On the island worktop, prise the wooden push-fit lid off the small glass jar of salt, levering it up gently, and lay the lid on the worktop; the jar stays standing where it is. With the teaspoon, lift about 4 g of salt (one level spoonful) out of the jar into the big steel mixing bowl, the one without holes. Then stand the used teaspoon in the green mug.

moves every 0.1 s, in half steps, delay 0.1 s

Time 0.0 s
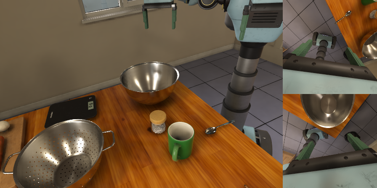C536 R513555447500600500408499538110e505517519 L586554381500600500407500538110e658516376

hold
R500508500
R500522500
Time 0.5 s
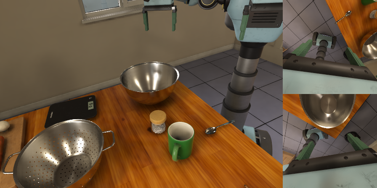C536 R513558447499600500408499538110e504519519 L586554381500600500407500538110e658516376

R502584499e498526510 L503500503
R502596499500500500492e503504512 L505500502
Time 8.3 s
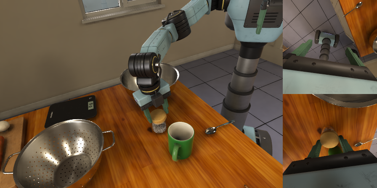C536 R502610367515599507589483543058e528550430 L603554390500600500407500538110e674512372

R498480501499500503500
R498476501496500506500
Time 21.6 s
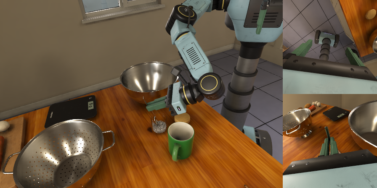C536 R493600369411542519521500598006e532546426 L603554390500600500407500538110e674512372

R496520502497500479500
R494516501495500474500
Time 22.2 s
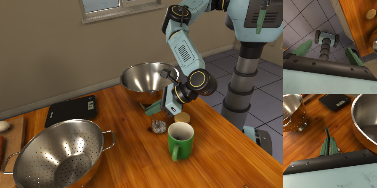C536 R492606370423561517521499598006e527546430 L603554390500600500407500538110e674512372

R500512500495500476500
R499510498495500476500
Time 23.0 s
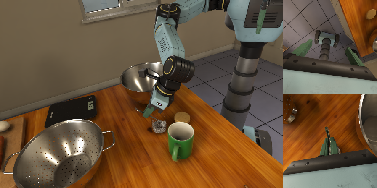C536 R490609370451587511520499598006e519544437 L603554390500600500407500538110e674512372

R482496504492500468500
R482496504494500468500
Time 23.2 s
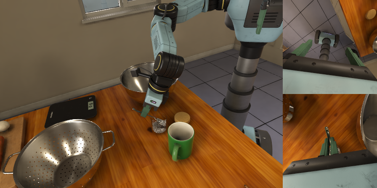C536 R488608370461592508520500598006e518544439 L603554390500600500407500538110e674512372

R482498504494500468500
R486498502494500472500
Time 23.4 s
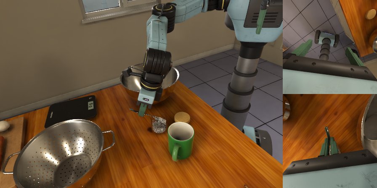C536 R487608371470595506520500598006e517544440 L603554390500600500407500538110e674512372

R486496504495500476500
R490496502497500479500
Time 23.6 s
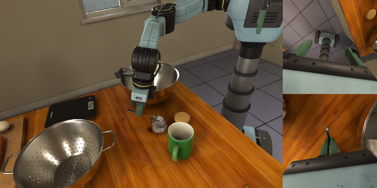C536 R485608371481598504520500598006e517545440 L603554390500600500407500538110e674512372

R492496502498500486500
R496498500498500492500
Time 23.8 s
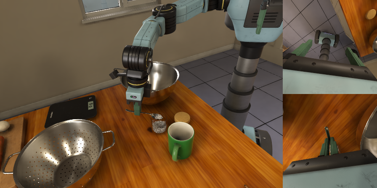C536 R483607372490599502520500598006e518545438 L603554390500600500407500538110e674512372

hold
hold
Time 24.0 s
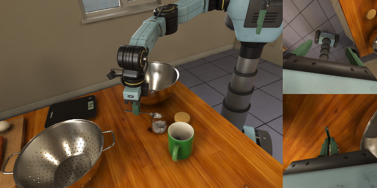C536 R483607372495600501520500598006e519545437 L603554390500600500407500538110e674512372

hold
hold
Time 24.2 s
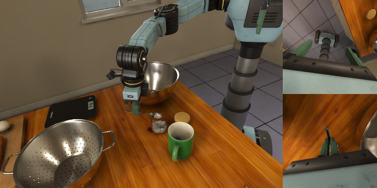C536 R483607372496600501520500598006e519545437 L603554390500600500407500538110e674512372

hold
R500494504498502496500
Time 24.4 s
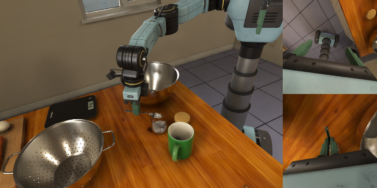C536 R483607372495600501520500598006e519545437 L603554390500600500407500538110e674512372

R500484509498504490500
R498468521496508482500
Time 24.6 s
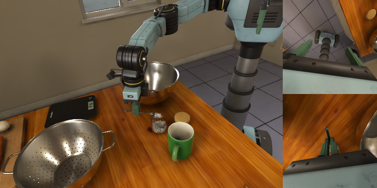C536 R483607372496600501520500598006e519545437 L603554390500600500407500538110e674512372

R498454529494512478500
R497440541494516478500
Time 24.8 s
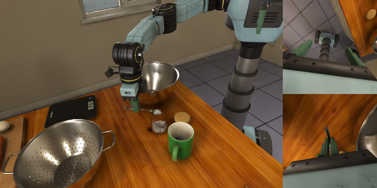C536 R483604374502600500523500597006e517544439 L603554390500600500407500538110e674512372

R499434549494518478500
R496442559494518483500
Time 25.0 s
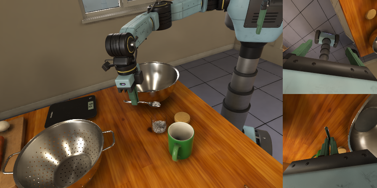C536 R482598378510599497529500596006e512542445 L603554390500600500407500538110e674512372

R491454566497518488500
R483472574499516494500
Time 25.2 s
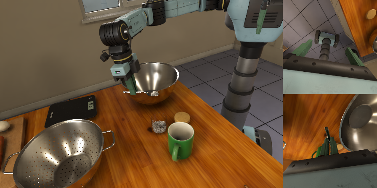C536 R482591384516599494535500594006e507540454 L603554390500600500407500538110e674512372

R480486580500512500500
R477494583501510502500
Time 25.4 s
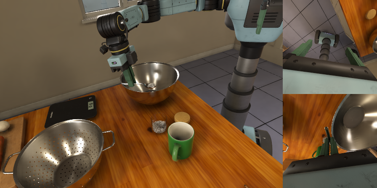C536 R480587392518598492541500591006e503539463 L603554390500600500407500538110e674512372

R474496587503510503500
R474498587503510503500
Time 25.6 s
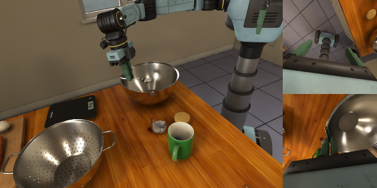C536 R478587401516598491544501590006e499539473 L603554390500600500407500538110e674512372

R474496582503508505500
R476494573504506509500
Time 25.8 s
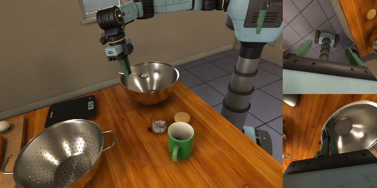C536 R475586410514599492548500588006e498539482 L603554390500600500407500538110e674512372

R477490559505500515500
R478486539505492526500
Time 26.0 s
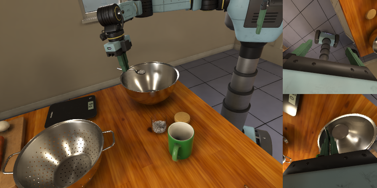C536 R472586418511599493550501587006e497539489 L603554390500600500407500538110e674512372

R481484520507486534500
R487484506509484538500
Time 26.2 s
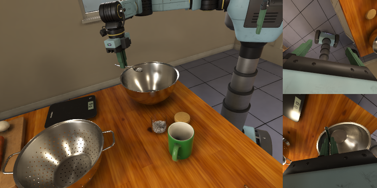C536 R471585422505600494549502587006e497538494 L603554390500600500407500538110e674512372

R491488500508482540500
R497494495509482542500
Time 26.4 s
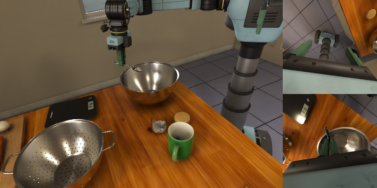C536 R469583424488599498541507591006e497538495 L603554390500600500407500538110e674512372

R504500489509482542500
R510504484508482540500
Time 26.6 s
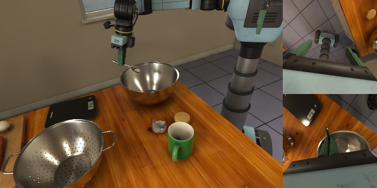C536 R468582424477597499536509593006e497538496 L603554390500600500407500538110e674512372

R512504483508480540500
R515504484509482542500
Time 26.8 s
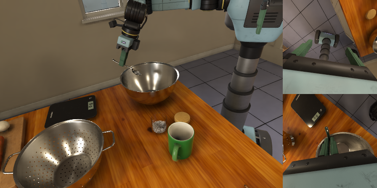C536 R469582422462592500528511595006e497538496 L603554390500600500407500538110e674512372

R517502485510482541500e499502483
R521498484508482540500e499502483
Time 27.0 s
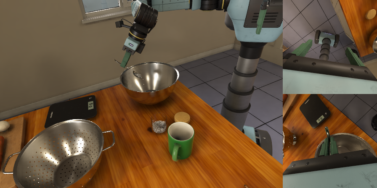C536 R470583420445583500517512598006e497539495 L603554390500600500407500538110e674512372

R523496483508482540500e498502481
R525494486508482540500
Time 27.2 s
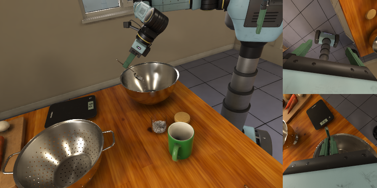C536 R472583419435576499511510599006e497539493 L603554390500600500407500538110e674512372

R527488487508482540500
R527486487510482540500
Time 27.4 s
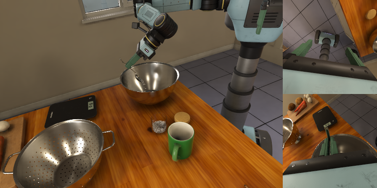C536 R475582417422563495500508600006e497540490 L603554390500600500407500538110e674512372

R525488488508484536500
R520490491505488526500
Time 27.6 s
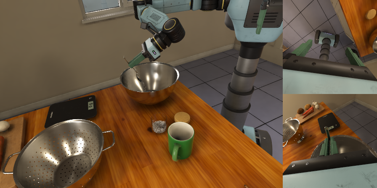C536 R478580415414551491493504600006e497541488 L603554390500600500407500538110e674512372

R513494494504492518500
R507498497
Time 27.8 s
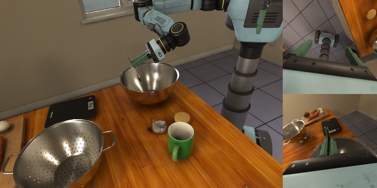C536 R480579414410542488487501599006e497541486 L603554390500600500407500538110e674512372

hold
R500500500500500500500
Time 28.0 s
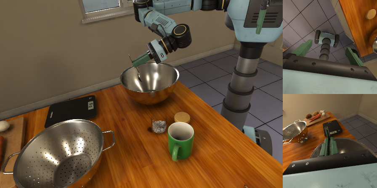C536 R481579414408538487486499599006e497542485 L603554390500600500407500538110e674512372

hold
hold
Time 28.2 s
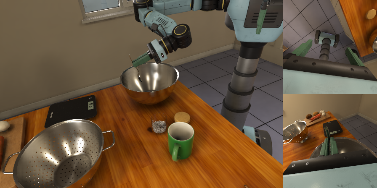C536 R481579414408538487486499599006e497542485 L603554390500600500407500538110e674512372

R501488488
R507472472501498497500
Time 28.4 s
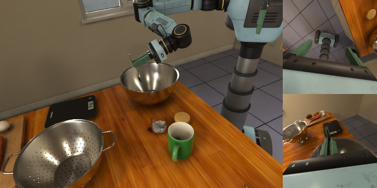C536 R481579414408538487486499599006e497542485 L603554390500600500407500538110e674512372

R515456451502496495500
R521448431501492493500e509468447 Le500500500
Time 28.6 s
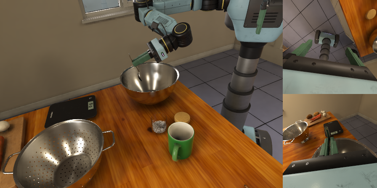C536 R482576411409539487485499599006e498541483 L603554390500600500407500538110e674512372

R528460414501490493500e514454434
R533478405500488496500e522446424
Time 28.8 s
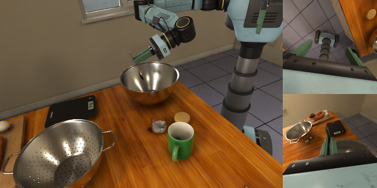C536 R483572406410541485484499599006e498538477 L603554390500600500407500538110e674512372

R536494402499486498500e530458418
R536502397500484500500
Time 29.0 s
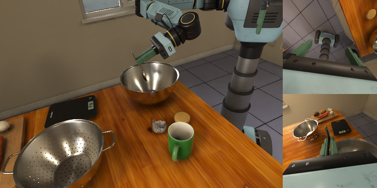C536 R487568394412543481478499598006e501532469 L603554390500600500407500538110e674513372

R540510396500482500500
R540510396499482498500
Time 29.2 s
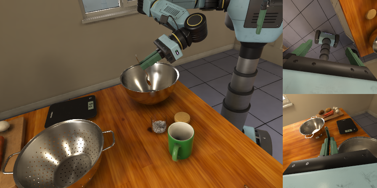C536 R491568383413543476473499596006e504530460 L603554390500600500407500538110e674513372

R540510396499482498500
R540510396502482499500
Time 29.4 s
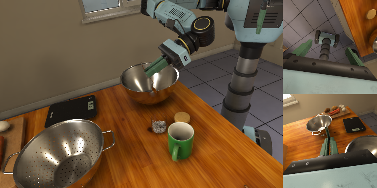C536 R495569372415543471467499595006e508530452 L603554390500600500407500538110e674513372

R540514396502482499500
R538518401499484498500
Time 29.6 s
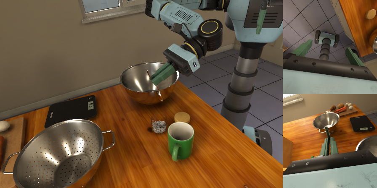C536 R498570363416544467463499593006e513531445 L603554390500600500407500538110e674513372

R536532415499486498500
R531548435500490500500
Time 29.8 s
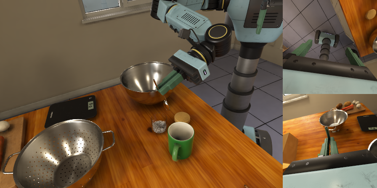C536 R503572350419544461457499590006e519532438 L603554390500600500407500538110e674513372

R525566458
R520576477
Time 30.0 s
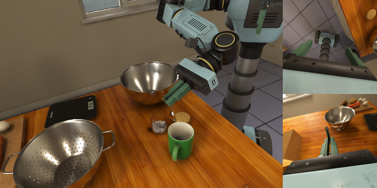C536 R506575344420545459454499589006e524535432 L603554390500600500407500538110e674513372

R517578494
R518574505
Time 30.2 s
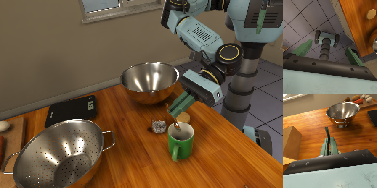C536 R509584339421544458453499588006e527540429 L603554390500600500407500538110e674513372

R513564509e512524492
R510552507e514508491
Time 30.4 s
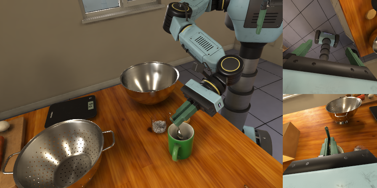C536 R511592340421544458453499588006e529544428 L603554390500600500407500538110e674513372

R505534502
R503522501
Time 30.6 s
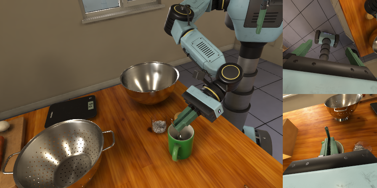C536 R512597340421544458453499588006e530545427 L603554390500600500407500538110e674512372

R501512502
hold
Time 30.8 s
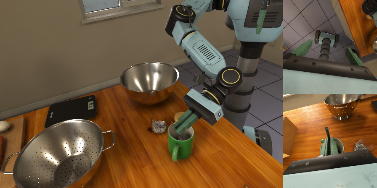C536 R512601340421544458453499588006e531546427 L603554390500600500407500538110e674512372

hold
hold
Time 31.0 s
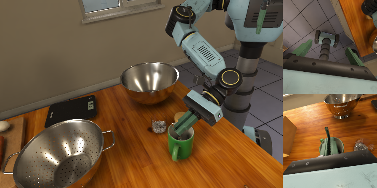C536 R512601340421544458453499588006e531546427 L603554390500600500407500538110e674512372

R500502500
R500506500
R500510500
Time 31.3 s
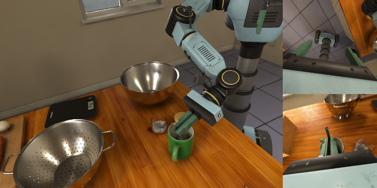C536 R512601340421544458453499588006e531547427 L603554390500600500407500538110e674512372

R500510500
R500510500
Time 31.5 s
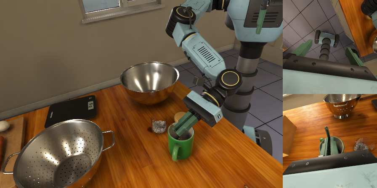C536 R512602340421544458453499588006e531547427 L603554390500600500407500538110e674512372

R500508500
R500508500
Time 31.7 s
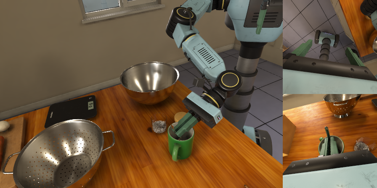C536 R512604340421544458453499588006e532548427 L603554390500600500407500538110e674512372

R500500500
hold
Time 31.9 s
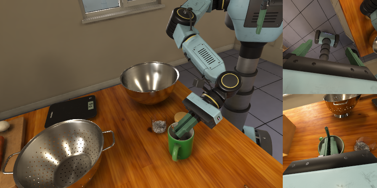C536 R512604340421544458453499588006e532548426 L603554390500600500407500538110e674512372

hold
hold
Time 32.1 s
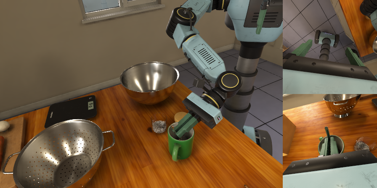C536 R512604340421544458453499588006e532548427 L603554390500600500407500538110e674512372

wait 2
R500498500500500500514
R500496500500500500507
